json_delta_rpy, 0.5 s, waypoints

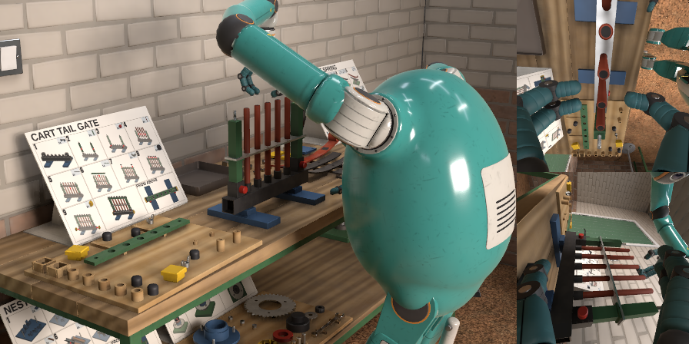R 287 -174 961, 23 95 21, -23 -16 96, 126, tips 0 -75 146, 12 74 147, -12 74 147. L 438 -10 1168, 0 0 -100, -100 -2 0, 47, tips 0 33 130, 12 -31 131, -12 -31 130. Base. Camera -721 1568 1523, 58 -77 -28, -80 -60 -1

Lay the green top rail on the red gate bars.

{"right": {"position": {"x": 0.1, "y": 0.3, "z": 0.4}, "thumb": {"thumb_x": 0.0, "thumb_y": 0.1, "thumb_z": 0.0}, "index": {"index_x": 0.0, "index_y": -0.1, "index_z": 0.0}, "middle": {"middle_x": 0.0, "middle_y": -0.1, "middle_z": 0.0}}, "left": {"position": {"x": 11.0, "y": 184.1, "z": 7.5}, "rotation": {"roll": -0.1, "pitch": 0.2, "yaw": 1.0}, "thumb": {"thumb_x": 0.0, "thumb_y": -0.1, "thumb_z": -0.1}, "index": {"index_x": 0.0, "index_y": -0.8, "index_z": 0.8}, "middle": {"middle_x": 0.0, "middle_y": 0.6, "middle_z": -0.2}}, "base": {"forward": -0.1, "left": 0.0, "turn_left": 0.0}}
